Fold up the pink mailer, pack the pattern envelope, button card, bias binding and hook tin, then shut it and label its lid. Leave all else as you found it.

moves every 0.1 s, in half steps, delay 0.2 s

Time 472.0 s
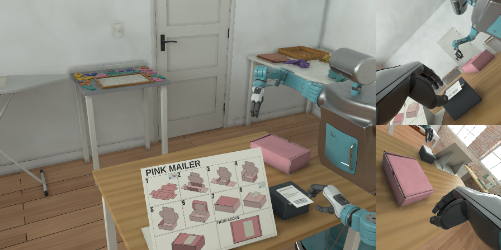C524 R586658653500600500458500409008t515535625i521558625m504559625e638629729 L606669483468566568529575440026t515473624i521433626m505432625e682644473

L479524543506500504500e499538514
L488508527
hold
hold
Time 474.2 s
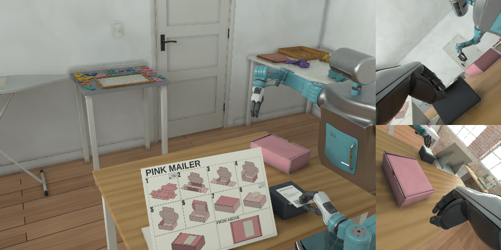C524 R586658653500600500458500409008t515535625i521558625m504559625e638629729 L602676492465557574524582448002t515464625i521448625m505446626e680657478

Lt501492498i499505499
Lt501491497i499506498
R498500494 L500502500t501490497m500504498
R486504469494498502500 L504500494t501489496i499507497
R474508438488496505500 L505498486
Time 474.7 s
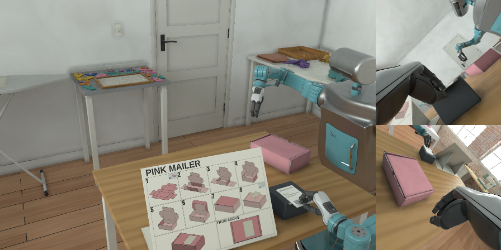C524 R586658653500600500458500409008t515535625i521558625m504559625e638629729 L602676492465557574524582448001t515463624i521449626m504447625e680657478

R466510416484494505500 L511490477t501488496i499509496m500504498e498502500
R464510406482494507500 L514478469e502500500
R464510402480494507500 L516458465t501489496i499512495m500505498e506494496
R464510404480494507500 L511438477t501487495e506490494
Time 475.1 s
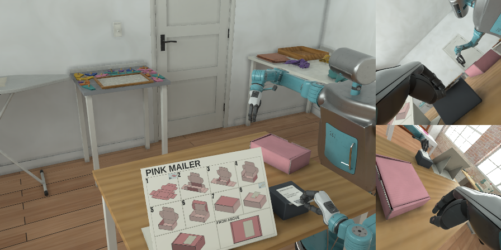C524 R580660639497600492461491408008t515535625i521558625m504559625e630628726 L603675490465557574524582448000t515461624i521449625m504448625e679657478

R462510408480494507500 L507420488e506488494
R464510410480494507500 L504410494t502485495i499511496m500505498e504490498
R469510422482496507500 L495410512502494500500e510500497
R474508442486498507500 L482420537502488500500t502484494i499512495e520512497
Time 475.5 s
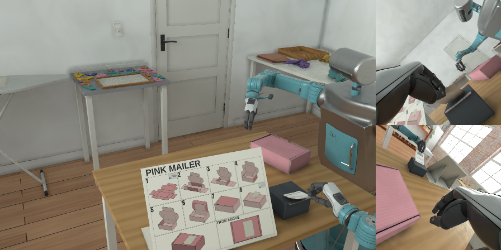C524 R572662618493597478466477409008t515535625i521558625m504559625e616629716 L605661485465558574525582448000t515460623i521450625m504448625e681655477

R486504469 L470438562500482500500e528524500
R495502488 L459458583500476500500t502483493i498513494m501505497
R500500498 L454468593502472502500
L454472595502472502500
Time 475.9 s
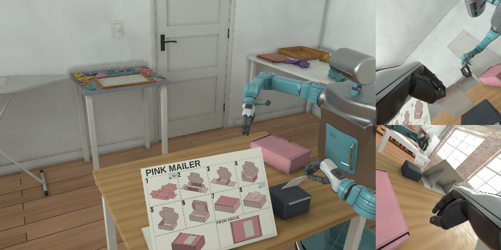C524 R567663608490595471468469410008t515535625i521558625m504559625e608630709 L600646495458558570530581450000t515461624i521451625m504449625e684657476

L454476595500472502500
L452476595500472500500e502492496
L452476597502470500500e493478492
L454476593502472502500e483464491
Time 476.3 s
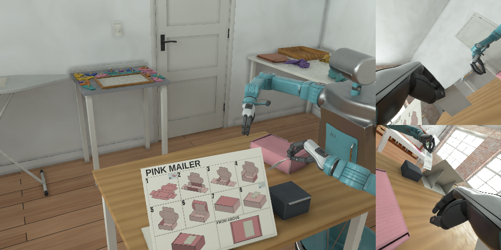C524 R567663608490595471468469410008t515535625i521558625m504559625e608630709 L590640515445558560540581457000t513461624i517451625m504449624e688661477

L465480574500478502500e479458491
L474486556500484502500e481456491
L477490546500486502500e481456491
L479490545500486500500e474470500
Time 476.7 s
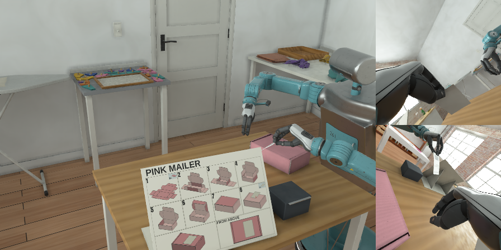C524 R567663608490595471468469410008t515535625i521558625m504559625e608630709 L581634532435558549546581465000t513461624i517451625m504449624e685654475

L477488550500488500500e457510517
L475486552500486500500i502514494m500504499
L480492533502488500500
L491494511
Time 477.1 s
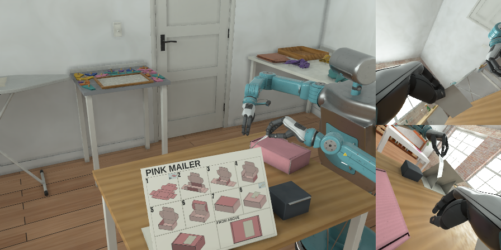C524 R567663608490595471468469410008t515535625i521558625m504559625e608630709 L577632542431558543549582469000t513461624i517451625m504449624e679649476

Lt502483493i497510495m500506497
Lt502482493i496508496
hold
B499497502
